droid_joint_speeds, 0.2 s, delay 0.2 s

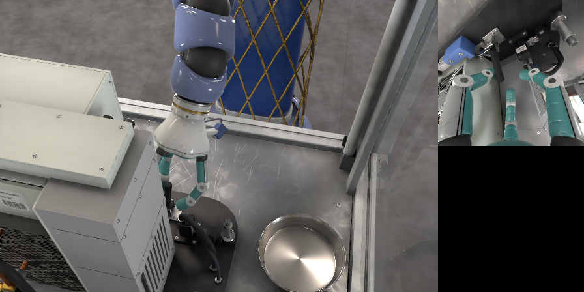R joints -41 8 18 22 7 -30 6, 842 -17 118, 55 -16 -82, 76 50 42, 42, tips 0 -34 148, 23 13 146, -23 13 146. Torso joints 816. Camera 1210 164 770, -60 -14 -79, -23 97 -1

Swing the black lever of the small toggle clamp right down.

[0.07, -0.04, 0.05, 0.03, 0.31, 0.05, -0.58, 0.77, 0.000, 0.000, 0.000, 0.000, 0.000, 0.000, 0.000, 0.000, 0.000, 0.004]
